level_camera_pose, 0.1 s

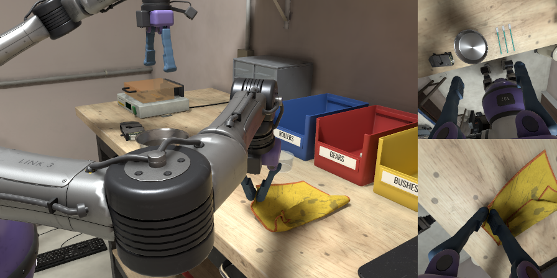R 90 351 656, 8 96 26, 96 0 -29, 2. L -119 137 908, 0 100 0, 53 0 -85, 100. Camera 391, 0 34 94, 100 1 0
R523588414508596526596500471002 L470534477500600500553500415100

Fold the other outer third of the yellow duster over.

R523585413515593535592500462002
